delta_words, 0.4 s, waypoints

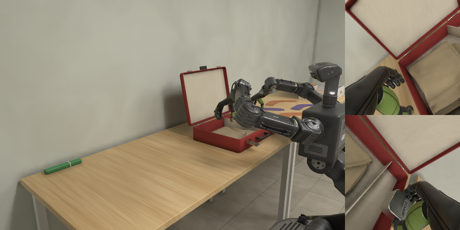R 566 479 1848, 19 97 18, -71 1 71, 52, tips 15 15 125, 21 82 126, 5 82 125, -12 81 121, -28 88 110. L 295 445 1529, 1 100 0, 71 0 -71, 56, tips 15 -11 124, 21 -82 125, 4 -82 125, -13 -83 121, -28 -85 109. Base. Camera 628, -1 26 96, 100 2 0

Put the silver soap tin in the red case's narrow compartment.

R left 98 down 18 away 65 ccw 3 close 15t500526495i500486499m500493499r500496499l500501500 L right 0 close 1t500501500i500500500m500500500l500500500 B500500500
